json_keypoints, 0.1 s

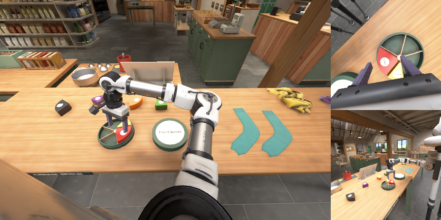R 501 368 104, -22 1 -98, 8 100 0, 79. Base. Head 21 45. Camera 246 29 576, 66 25 -71, 36 -93 0
{"arm": {"points": [527.5, 366.7, 220.7, 497.0, 319.2, 103.9, 505.3, 417.6, 103.5]}, "base": [0.0, 0.0, 0.000], "head": [0.366, 0.786]}

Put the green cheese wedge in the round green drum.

{"arm": {"points": [527.6, 366.7, 220.6, 497.1, 319.2, 103.7, 505.4, 417.7, 103.3]}, "base": [-1.9, 5.3, -0.006]}
